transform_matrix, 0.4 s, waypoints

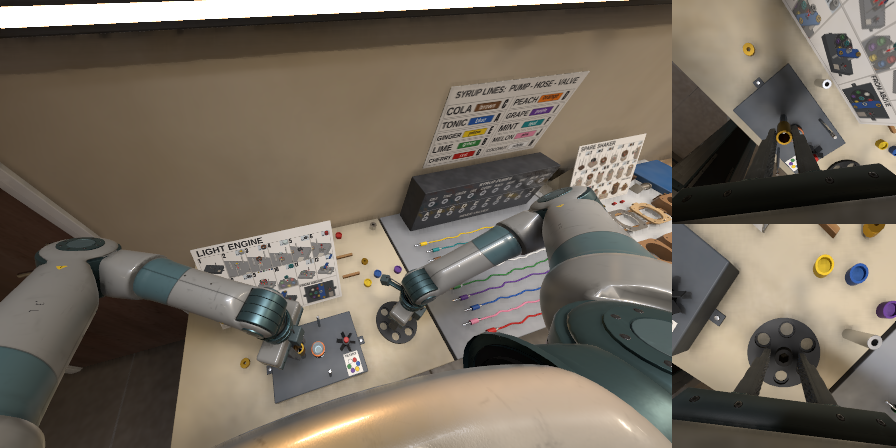R 301 -292 29, 0 0 -100, 49 -87 0, 50. L 285 36 141, -6 -11 -99, 86 -51 0, 27. Base. Camera 130 -24 810, 62 -18 -76, -28 -96 0
right matrix: 0.869 0.494 0.000 0.301 0.494 -0.869 -0.003 -0.292 -0.002 0.002 -1.000 0.029; gripper: 0.050
left matrix: 0.503 0.862 -0.062 0.285 0.856 -0.507 -0.106 0.036 -0.123 0.000 -0.992 0.141; gripper: 0.027
base: 0.000 0.000 0.000

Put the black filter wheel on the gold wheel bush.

right matrix: 0.869 0.495 0.002 0.301 0.495 -0.869 -0.003 -0.292 0.000 0.003 -1.000 0.024
left matrix: 0.502 0.863 -0.060 0.285 0.857 -0.505 -0.104 0.036 -0.120 0.000 -0.993 0.137; gripper: 0.017
base: 0.001 0.000 0.000
